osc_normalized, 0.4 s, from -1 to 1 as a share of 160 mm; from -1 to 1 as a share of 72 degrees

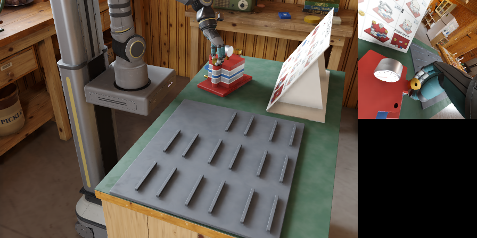R 393 52 124, 0 1 -100, 72 -70 0, 24, tips 12 22 104, 19 58 105, 4 58 105. Base. Camera 728 -1112 657, -32 77 -55, 92 38 -1

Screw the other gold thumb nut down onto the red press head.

[-0.001, 0.000, -0.001, -0.002, 0.002, -0.316, 0.78, 0.000, 0.000, 0.000, 0.000, 0.000, 0.000, 0.000, 0.000, 0.000, 0.000, 0.000, 0.000]
